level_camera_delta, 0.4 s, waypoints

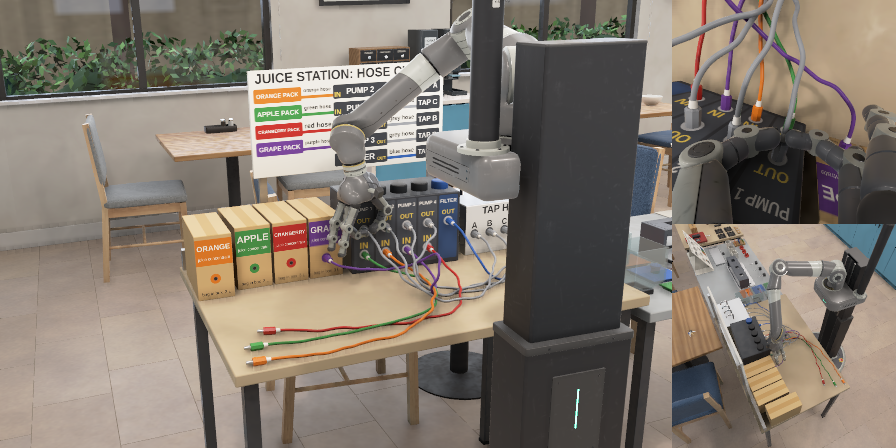R 73 587 1852, 18 98 9, -85 20 -49, 5, tips 0 -16 158, 30 103 173, 0 12 159, -30 100 174. Base. Camera 1508, -1 29 96, 100 2 0

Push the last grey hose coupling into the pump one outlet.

R499501501500499500525t500489502i500521485m500514502r500525483
